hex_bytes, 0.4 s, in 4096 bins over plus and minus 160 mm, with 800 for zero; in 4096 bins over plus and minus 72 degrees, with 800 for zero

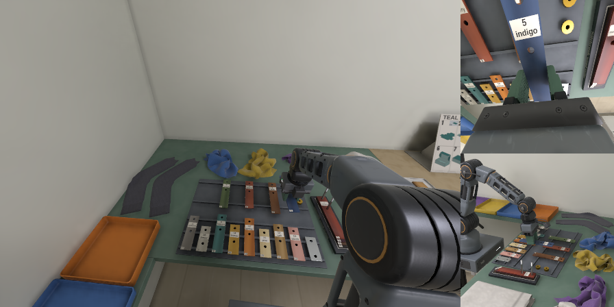R 224 507 424, 0 99 13, 100 0 -3, 35. Base. Camera 628, 0 60 80, 100 0 0

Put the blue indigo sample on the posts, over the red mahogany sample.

737C5B78980B8047EAAFC800800800
